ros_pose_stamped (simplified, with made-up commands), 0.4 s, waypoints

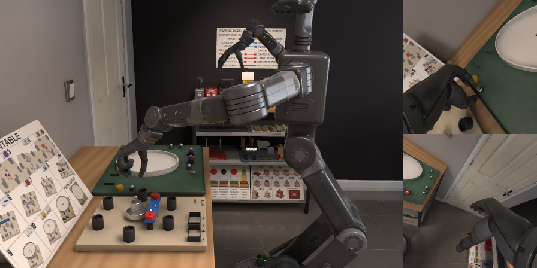R 305 -330 353, 0 0 -100, 100 0 0, 96, tips 15 -12 123, 21 106 124, 4 106 125, -13 107 122, -28 104 102. L 505 397 77, -1 0 -100, -100 4 1, 30, tips 15 -24 124, 24 -69 125, 6 -69 125, -10 -40 66, -21 -39 59. Base. Camera 40 1368 524, 23 -93 -28, -97 -24 1
right_pose: {position: {x: 0.3054, y: -0.3298, z: 0.3532}, orientation: {x: 0.707, y: 0.707, z: 0.000, w: 0.001}}
right_gripper: {position: 0.0960}
right_thumb: {thumb_x: 0.0150, thumb_y: -0.0120, thumb_z: 0.1231}
right_index: {index_x: 0.0211, index_y: 0.1056, index_z: 0.1242}
right_middle: {middle_x: 0.0040, middle_y: 0.1062, middle_z: 0.1253}
right_ring: {ring_x: -0.0125, ring_y: 0.1067, ring_z: 0.1216}
right_little: {little_x: -0.0282, little_y: 0.1044, little_z: 0.1022}
left_pose: {position: {x: 0.5046, y: 0.3969, z: 0.0765}, orientation: {x: 0.693, y: -0.721, z: -0.002, w: 0.002}}
left_gripper: {position: 0.0299}
left_thumb: {thumb_x: 0.0155, thumb_y: -0.0242, thumb_z: 0.1241}
left_index: {index_x: 0.0238, index_y: -0.0689, index_z: 0.1252}
left_middle: {middle_x: 0.0064, middle_y: -0.0693, middle_z: 0.1253}
left_ring: {ring_x: -0.0097, ring_y: -0.0401, ring_z: 0.0658}
left_little: {little_x: -0.0214, little_y: -0.0391, little_z: 0.0592}
base: {forward: 0.0000, left: 0.0000, turn_left: 0.000}

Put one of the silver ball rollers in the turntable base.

right_pose: {position: {x: 0.3057, y: -0.3299, z: 0.3530}, orientation: {x: 0.707, y: 0.707, z: 0.001, w: 0.001}}
left_pose: {position: {x: 0.5164, y: 0.3894, z: 0.0550}, orientation: {x: 0.718, y: -0.696, z: 0.002, w: -0.001}}
left_gripper: {position: 0.0301}
left_thumb: {thumb_x: 0.0153, thumb_y: -0.0240, thumb_z: 0.1241}
left_index: {index_x: 0.0237, index_y: -0.0690, index_z: 0.1252}
left_middle: {middle_x: 0.0060, middle_y: -0.0694, middle_z: 0.1253}
left_ring: {ring_x: -0.0098, ring_y: -0.0408, ring_z: 0.0650}
left_little: {little_x: -0.0214, little_y: -0.0391, little_z: 0.0593}
